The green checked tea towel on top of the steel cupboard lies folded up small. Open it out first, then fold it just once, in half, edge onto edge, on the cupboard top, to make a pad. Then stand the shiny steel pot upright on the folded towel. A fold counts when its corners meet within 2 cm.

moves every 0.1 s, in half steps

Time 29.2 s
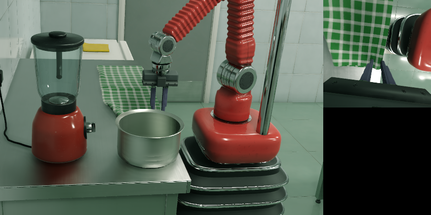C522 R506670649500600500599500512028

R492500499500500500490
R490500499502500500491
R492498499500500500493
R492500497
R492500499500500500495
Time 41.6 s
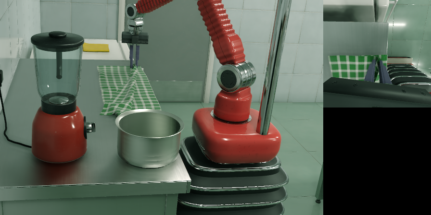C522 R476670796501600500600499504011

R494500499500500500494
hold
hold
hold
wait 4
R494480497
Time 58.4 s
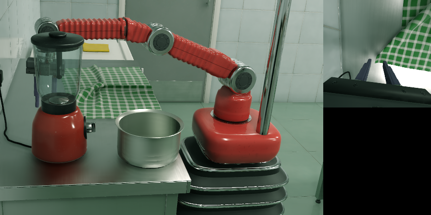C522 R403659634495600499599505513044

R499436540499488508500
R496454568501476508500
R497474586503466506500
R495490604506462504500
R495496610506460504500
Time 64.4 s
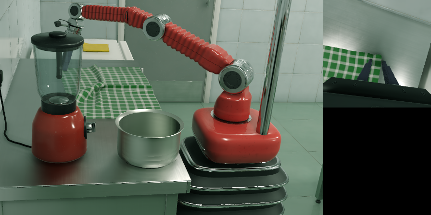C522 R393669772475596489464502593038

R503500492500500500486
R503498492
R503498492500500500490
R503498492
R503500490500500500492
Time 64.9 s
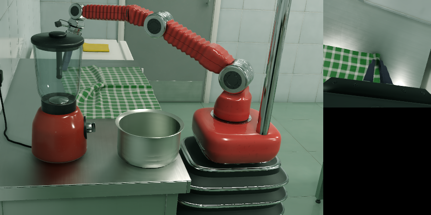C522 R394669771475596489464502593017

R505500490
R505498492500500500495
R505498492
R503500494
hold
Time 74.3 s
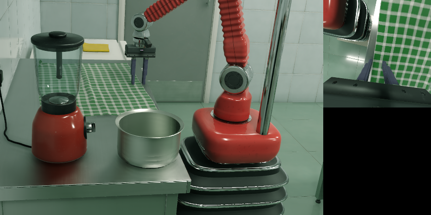C522 R484669736498600499403498474038

R500506500
R500506500
R500506500
R500498500
hold
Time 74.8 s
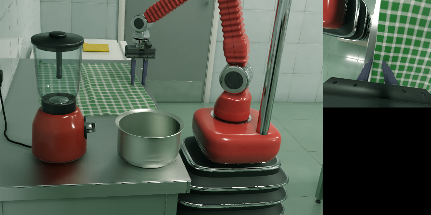C522 R484670736498600499403498474038

hold
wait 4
R502500500500502500500
hold
hold
R500500500500500498493
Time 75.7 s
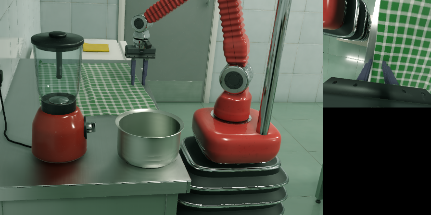C522 R484670736498600499403498475038

R498500498
R494500497500500498486
R492500497
R490500499500500500479
R492500497
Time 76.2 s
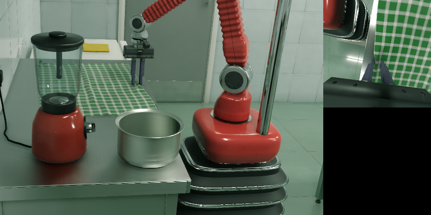C522 R482670735499600500403499475022

R492500497500500500490
R492500497500500500492
R492500497500500500494
R492500497
R492500497500500500495
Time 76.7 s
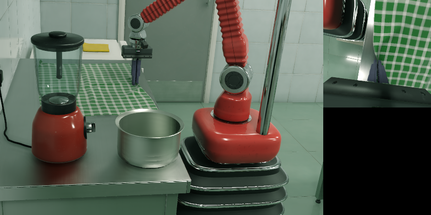C522 R480670735499600500403499475002

hold
hold
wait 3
R484474497
R467446491
R449418486500500498500
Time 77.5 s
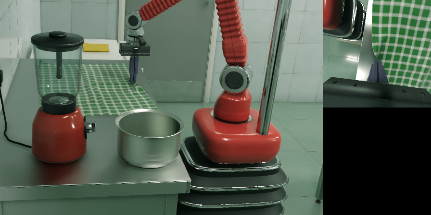C522 R477665734499600500403499475002

R439408483
R425410480
R416418479500500500500
R406430476
R400440473
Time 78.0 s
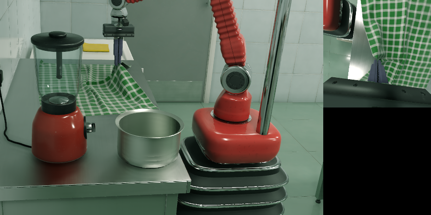C522 R461646730500600500403500475002

R394454471
R390464470
R388480470
R386492470
R384504470
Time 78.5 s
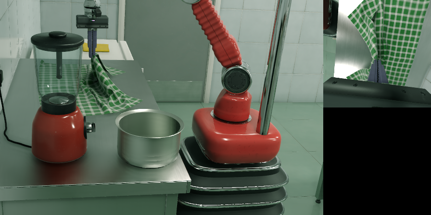C522 R434637722500600500403501475002

R384512468
R386524470499500506500
R386532470501500514500
R390546472500500520500
R396558473502500522500
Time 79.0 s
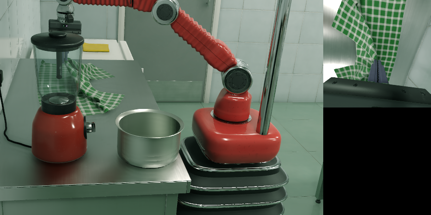C522 R402644714494600500403494475002

R414576479501500516500
R431586482501500512500
R451584490
R467566491
R482538496
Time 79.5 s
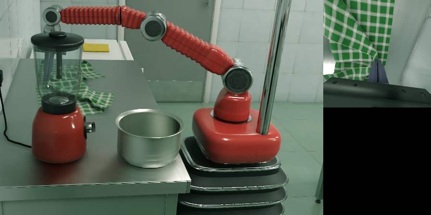C522 R387664710486599501404487475002

hold
R500498500500500502500
hold
hold
hold
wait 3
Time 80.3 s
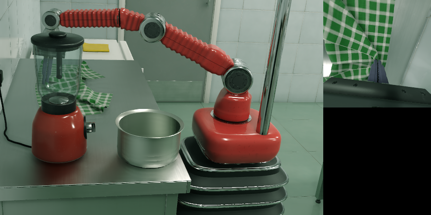C522 R386666709486599501404486475002

R498496500500500500522
R494494499500500500540
R490494499500500500540
R488494499500500502540
R490492497500500502539
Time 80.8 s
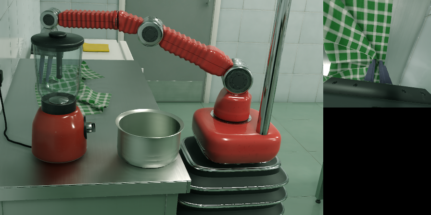C522 R384665709485599501404486475019

R492486497
R494464499500500504500
R500442502499500506506
R515428511499504508500
R529434519500512504500
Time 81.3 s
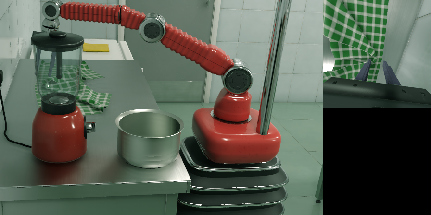C522 R383656709482598501404483476044

R544450530498524498500
R551474533497532492500
R561486541495538488500
R565490544495540488500
R566492546495540488500
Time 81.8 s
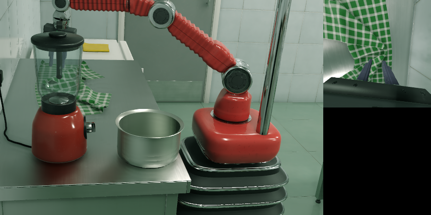C522 R398649719489599502401489507038

R568492544495538488500
R568494546495538486500
R566496546495540486500
R566498550497540490500
R566500554499540494500
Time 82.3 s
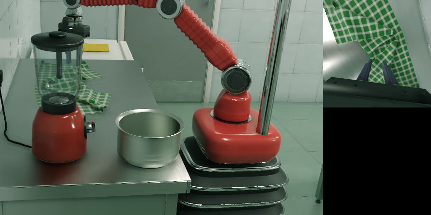C522 R413649730499600500407499537038

R565502558500540498500
R563506560500542498500
R561506561500540498500
R561508563500540498500
R555512557500540500500
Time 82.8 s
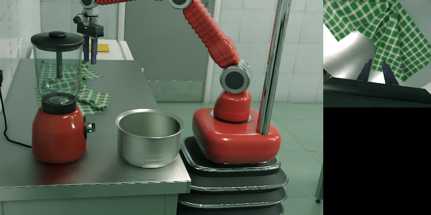C522 R430651746500600500428500570038

R548518548500538500500
R537534537500528500500
R528552528500514498500
R515560515
R505556506
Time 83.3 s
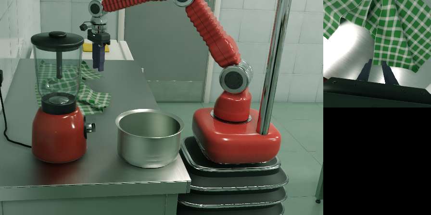C522 R437663754500600499441501580038

R502536500502500500500
hold
hold
hold
R502498500500498500500
R504502502502496502500
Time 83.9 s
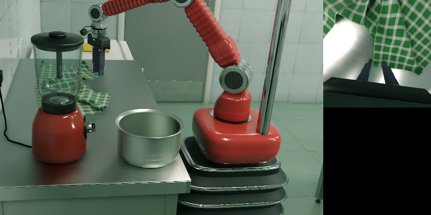C522 R437666754500600500441500581038

R504504502502494502500
R504504500
R502506500
R502506500
R500506500
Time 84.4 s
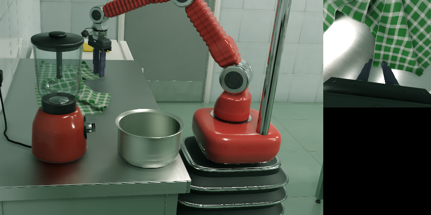C522 R438668754499600501438499579038

R500504500
R500504500
R500506500
R500506500
R500506500
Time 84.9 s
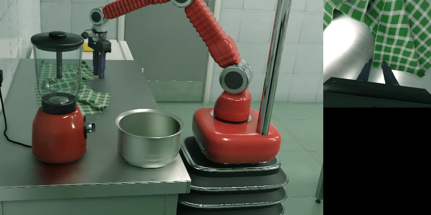C522 R438670754499600501438499579038

R502504500
R500498500
hold
R502498500
R502498500
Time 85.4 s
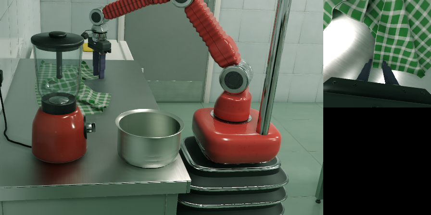C522 R437670754499600501438499579038

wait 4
R502500500
hold
R502500500500500500493
R500500502
R498500504500500500486
R495500508
R495500508500500500490
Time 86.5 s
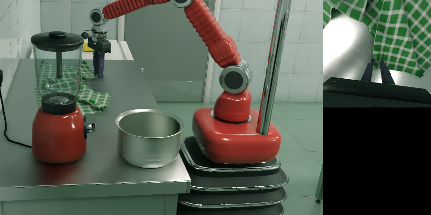C522 R437670755499600501438498579023

R495500508500500500490
R495500508500500500490
R495500508498500500494
R495500508498502500494
R496500506
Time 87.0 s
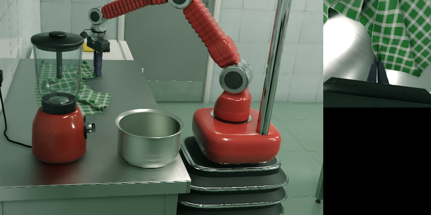C522 R436670757499600501439499579004

R496500506500500500495
hold
hold
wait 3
R494474503500496500500
R483446509500492498500
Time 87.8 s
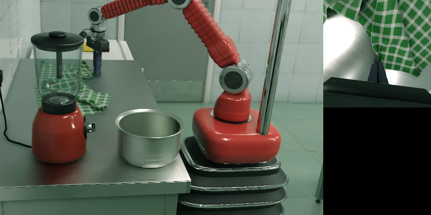C522 R435669758499600501438499578002

R471418514500486498500
R462408517498482498500
R456412522500474502500
R449428528500468502500
R443442529502464504500
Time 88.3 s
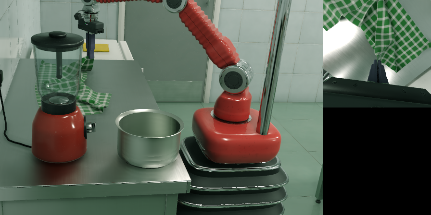C522 R425649762499600501425499566002

R439450531502464504500
R439460529505464508500
R441472529509466513500
R444480525513466517500
R444484523512468519500
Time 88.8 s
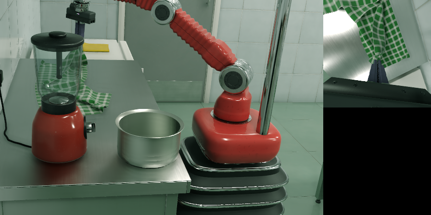C522 R412640769492600504410491543002

R446492521514468521500
R446498523514470521500
R446506523514468521500
R442514525517468517500
R442522525517468515500
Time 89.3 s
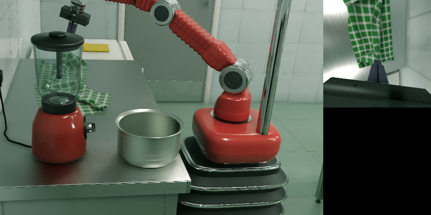C522 R397641775473595512405471512002

R440532525517470515500
R448530524515474513500
R460522519513478511500
R477512510
R492504505504496504500
